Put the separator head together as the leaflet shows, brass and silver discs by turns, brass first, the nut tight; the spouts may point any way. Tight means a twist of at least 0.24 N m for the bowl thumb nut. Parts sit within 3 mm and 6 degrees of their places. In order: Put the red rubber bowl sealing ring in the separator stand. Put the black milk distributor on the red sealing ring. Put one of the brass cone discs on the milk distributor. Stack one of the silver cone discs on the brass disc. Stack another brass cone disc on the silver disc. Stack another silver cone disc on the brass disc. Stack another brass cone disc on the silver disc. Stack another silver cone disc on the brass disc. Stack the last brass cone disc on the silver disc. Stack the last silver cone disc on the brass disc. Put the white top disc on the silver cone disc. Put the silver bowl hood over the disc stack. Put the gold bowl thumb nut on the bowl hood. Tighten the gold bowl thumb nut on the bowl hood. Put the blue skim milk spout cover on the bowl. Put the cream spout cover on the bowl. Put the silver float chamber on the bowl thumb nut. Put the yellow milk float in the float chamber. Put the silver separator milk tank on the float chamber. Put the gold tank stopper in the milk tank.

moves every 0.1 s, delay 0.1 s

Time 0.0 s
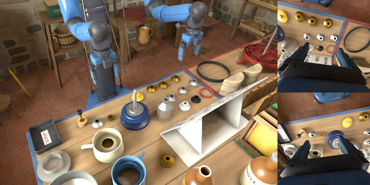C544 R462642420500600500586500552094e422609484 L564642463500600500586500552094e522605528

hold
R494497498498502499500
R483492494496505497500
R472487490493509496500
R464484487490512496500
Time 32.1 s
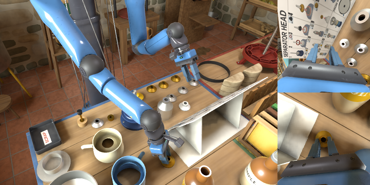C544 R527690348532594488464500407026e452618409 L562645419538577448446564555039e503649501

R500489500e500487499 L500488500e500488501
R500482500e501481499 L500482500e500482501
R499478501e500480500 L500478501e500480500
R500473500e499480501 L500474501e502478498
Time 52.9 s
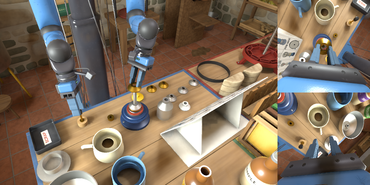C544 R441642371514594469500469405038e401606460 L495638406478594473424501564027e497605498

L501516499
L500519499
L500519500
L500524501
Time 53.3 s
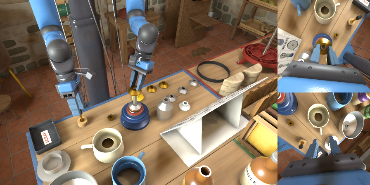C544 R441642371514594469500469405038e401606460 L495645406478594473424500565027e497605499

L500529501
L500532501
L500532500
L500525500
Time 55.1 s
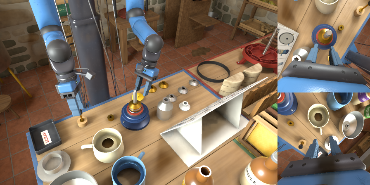C544 R441642371514594469500469405038e401606460 L507657418478594473424500564039e495606510

L541517524
L540522522
L540523521
L541523522501499499500
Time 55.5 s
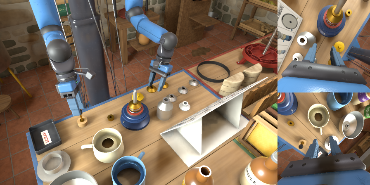C544 R441642371514594469500469405038e401606460 L523665428477594473424500565047e495606512

L541523522
L539523522
L533522518
L525520513
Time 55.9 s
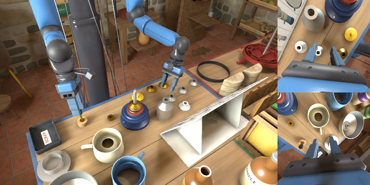C544 R441642371514594469500469405038e401606460 L541676438478594473423500564047e498606509

L515516507
L506510503
L502505502
hold
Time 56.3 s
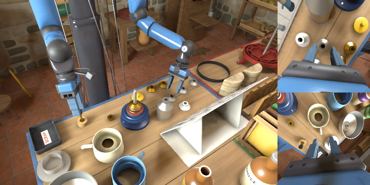C544 R441642371514594469500469405038e401606460 L545681440478594474423500564047e500606507

hold
hold
hold
L500511499
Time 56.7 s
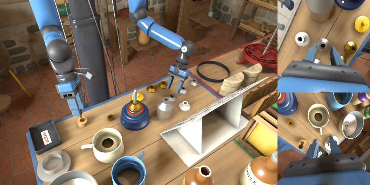C544 R441642371514594469500469405038e401606460 L546682440478594474423500564047e500606507

L500522499
L500521500
L501515500500500500460
L500509500500500500460
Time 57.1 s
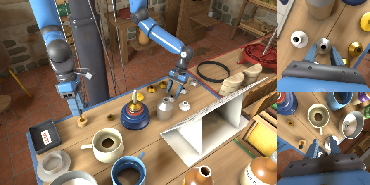C544 R441642371514594469500469405038e401606460 L546690440478594474423500564045e503605505

L500504500500500500460
L500501501500500500462
hold
hold
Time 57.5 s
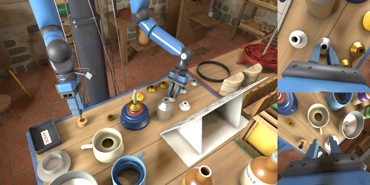C544 R441642371514594469500469405038e401606460 L546690440478594474423500564027e503605505

hold
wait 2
L499488500
L498474499
L491463493
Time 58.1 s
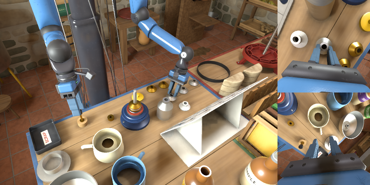C544 R441642371514594469500469405038e401606460 L545683440478594474423500564027e501606506

L481458488
L474458483
L469461480
L468462479
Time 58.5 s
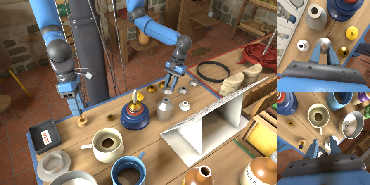C544 R441642371514594469499469405038e401606460 L533665432479594474423500564027e497606510

L469462479
L469462479
L468462479
L468463478
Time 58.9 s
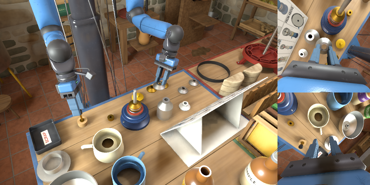C544 R441642371514594469500469405038e401606460 L521650424479594474423500564027e496606509

L466466478
L463474475
L460483473
L463492475
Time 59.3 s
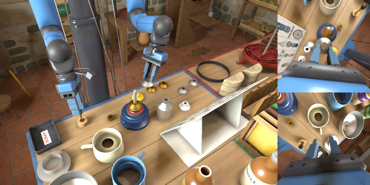C544 R441642371514594469500469405038e401606460 L503638411478594474423500564027e498605502

L469499479
L479501486
L488501493
L495501497
